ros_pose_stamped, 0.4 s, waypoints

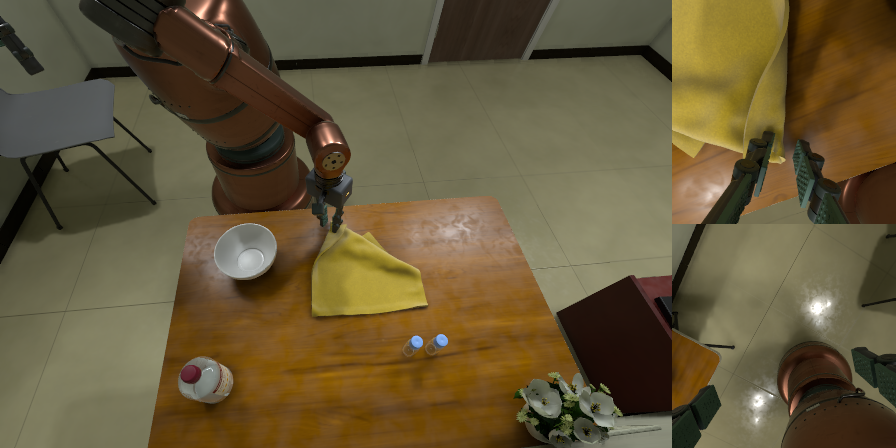R 504 81 391, 0 0 -100, 0 -100 0, 138. L 230 642 32, 0 1 -100, 14 -99 -1, 26. Camera 586 941 739, -43 -33 -84, -63 77 1
right_pose: {position: {x: 0.5041, y: 0.0806, z: 0.3910}, orientation: {x: -1.000, y: 0.000, z: 0.001, w: 0.001}}
right_gripper: {position: 0.1380}
left_pose: {position: {x: 0.2301, y: 0.6423, z: 0.0316}, orientation: {x: -0.998, y: -0.069, z: 0.001, w: 0.005}}
left_gripper: {position: 0.0256}

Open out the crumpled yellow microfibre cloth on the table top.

right_pose: {position: {x: 0.5040, y: 0.0808, z: 0.3910}, orientation: {x: -1.000, y: 0.000, z: 0.000, w: 0.002}}
left_pose: {position: {x: 0.2303, y: 0.6424, z: 0.0556}, orientation: {x: -0.998, y: -0.069, z: 0.000, w: 0.005}}
left_gripper: {position: 0.0362}
